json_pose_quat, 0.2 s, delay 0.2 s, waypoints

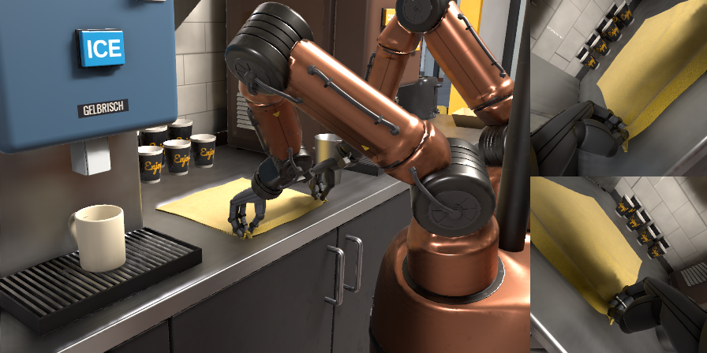R 458 -149 16, 2 0 -100, 100 3 2, 0, tips 14 37 101, 19 49 105, 4 49 105, -10 44 102. L 452 132 15, 1 0 -100, -100 -4 -1, 0, tips 15 -39 100, 17 -51 105, 3 -47 104, -10 -45 102. Camera -223 900 446, 61 -74 -29, -77 -64 1
{"right": {"position": [0.458, -0.149, 0.016], "rotation": [0.005, 0.695, 0.719, 0.006], "gripper": 0.000, "thumb": [0.014, 0.037, 0.101], "index": [0.019, 0.049, 0.105], "middle": [0.004, 0.049, 0.105], "ring": [-0.010, 0.044, 0.102]}, "left": {"position": [0.452, 0.132, 0.015], "rotation": [0.003, -0.721, 0.693, -0.007], "gripper": 0.000, "thumb": [0.015, -0.039, 0.100], "index": [0.017, -0.051, 0.105], "middle": [0.003, -0.047, 0.104], "ring": [-0.010, -0.045, 0.102]}}

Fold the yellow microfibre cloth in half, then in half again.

{"right": {"position": [0.450, -0.155, 0.106], "rotation": [-0.085, 0.698, 0.705, -0.089], "thumb": [0.019, 0.068, 0.081], "index": [0.016, 0.025, 0.093], "middle": [0.004, 0.036, 0.098], "ring": [-0.010, 0.043, 0.102]}, "left": {"position": [0.444, 0.125, 0.115], "rotation": [-0.087, -0.709, 0.695, 0.081], "thumb": [0.019, -0.068, 0.080], "index": [0.016, -0.024, 0.093], "middle": [0.004, -0.037, 0.099], "ring": [-0.010, -0.043, 0.102]}}
